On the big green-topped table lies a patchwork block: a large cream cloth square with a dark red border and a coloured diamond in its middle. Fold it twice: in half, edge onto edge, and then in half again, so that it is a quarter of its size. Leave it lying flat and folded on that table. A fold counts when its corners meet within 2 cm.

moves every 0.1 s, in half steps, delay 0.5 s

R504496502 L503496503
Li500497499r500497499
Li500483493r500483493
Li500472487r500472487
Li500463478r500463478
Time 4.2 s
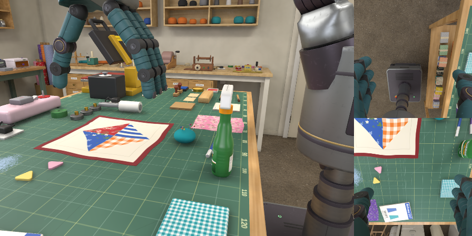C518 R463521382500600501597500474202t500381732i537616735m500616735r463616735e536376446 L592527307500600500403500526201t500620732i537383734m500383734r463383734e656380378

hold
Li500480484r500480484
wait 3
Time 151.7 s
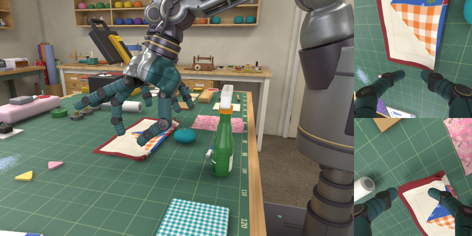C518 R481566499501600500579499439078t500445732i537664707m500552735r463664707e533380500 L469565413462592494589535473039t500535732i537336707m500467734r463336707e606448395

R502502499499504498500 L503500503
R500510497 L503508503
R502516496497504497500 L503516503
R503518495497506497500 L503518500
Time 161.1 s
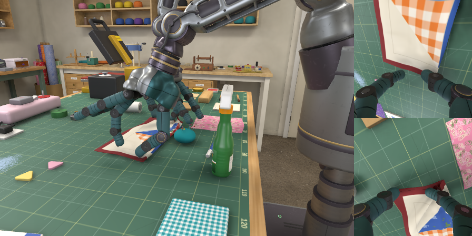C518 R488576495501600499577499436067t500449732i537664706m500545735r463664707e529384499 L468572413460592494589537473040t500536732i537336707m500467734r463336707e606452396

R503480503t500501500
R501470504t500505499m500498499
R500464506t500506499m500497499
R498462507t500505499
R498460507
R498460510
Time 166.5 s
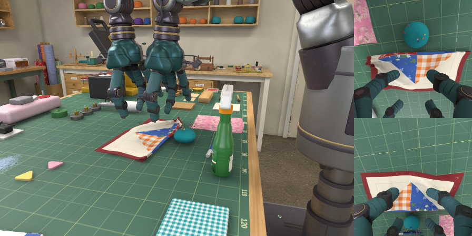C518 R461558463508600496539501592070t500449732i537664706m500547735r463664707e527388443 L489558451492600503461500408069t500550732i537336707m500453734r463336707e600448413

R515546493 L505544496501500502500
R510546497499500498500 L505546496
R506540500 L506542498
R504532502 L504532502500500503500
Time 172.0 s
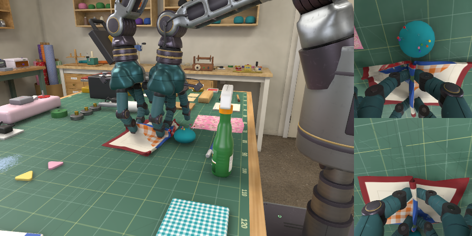C518 R464576461509599495538501592000t500487732i537652716m500515734r463647721e520399442 L489575450490599503462499408000t500513732i537348717m500484735r463347716e599455412

R503464503i500490505r500497502 L504464502i500507504r500506503e498496504
R503450503i500492504r500497502 L504450502i500507503r500504502e501490502
R504442502i500494503 L504442502i500506503r500505502e498484507
R501438502r500499500 L504438502i500505502e497484508
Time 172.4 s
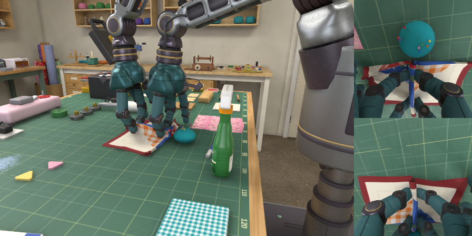C518 R464575461509599495538501592000t500487732i537638725m500515734r463643723e520399442 L490575450490599503462499408000t500513732i537358724m500484735r463358724e600455412

R500432506 L504434507i500506503e498476513
R498428513r500500499 L502428511r500504501e499474514
R497422521r500496502 L500422521i500505502
R496418529r500494503 L498418528501498502500
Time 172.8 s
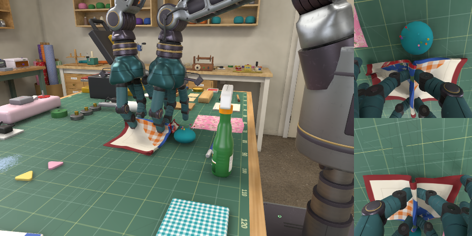C518 R464568461509599495538501592000t500487732i537627731m500515734r463638727e524392443 L490568450490599503462499408000t500513732i537367729m500484735r463368729e600450410

R493416535r500493503 L497418534
R493418538r500495502 L496420535501500502500
R495434531r500495502 L496436529501502502500
R498456523r500495502 L500458521501500502500
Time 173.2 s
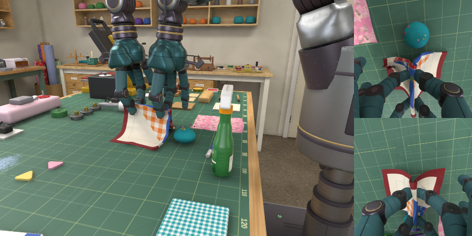C518 R463554463509599495538501592000t500487732i537624732m500515734r463637727e530383445 L490553452489599503462499408000t500513732i537373731m500484735r463375732e601442410

R498478513 L501480510
hold
hold
hold
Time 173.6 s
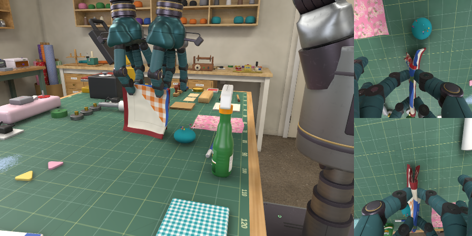C518 R462537470508600495538501592000t500487732i537624732m500515734r463629730e536375450 L488536459488599504462499407000t500513732i537376732m500484735r463376732e602434414

hold
R504494502
L504496502
L504496502
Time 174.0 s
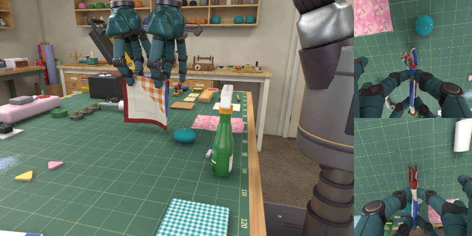C518 R461533471509599495538501592000t500487732i537624732m500515734r463625732e536375451 L488533461488599505463500407000t500513732i537376732m500484735r463376732e602433415

hold
hold
hold
hold
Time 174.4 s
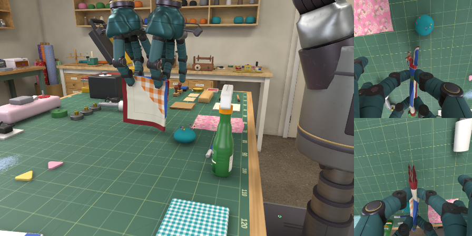C518 R461533472510599495538501592000t500487732i537624732m500515734r463625732e537374451 L488533461488599505463500407000t500513732i537376732m500484735r463376732e602432414

hold
hold
hold
hold
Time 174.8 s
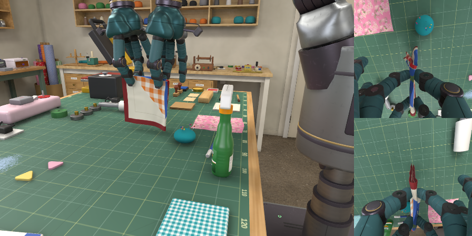C518 R461533471510599495538501592000t500487732i537624732m500515734r463625732e537375451 L488533461488599505463500407000t500513732i537376732m500484735r463376732e602432414

hold
hold
hold
hold
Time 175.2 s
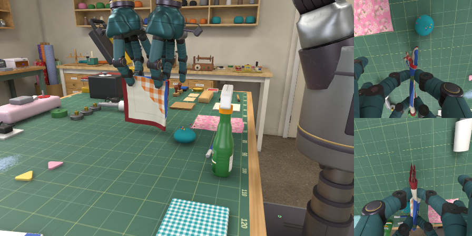C518 R461533471510599495538501592000t500487732i537624732m500515734r463625732e537375451 L488533461488599505463500407000t500513732i537376732m500484735r463376732e602432414

hold
hold
hold
hold
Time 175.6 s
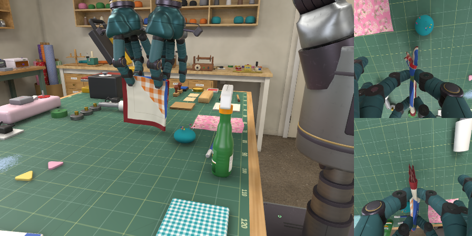C518 R461533471510599495538501592000t500487732i537624732m500515734r463625732e537375451 L488533461488599505463500407000t500513732i537376732m500484735r463376732e602432414

hold
hold
hold
hold
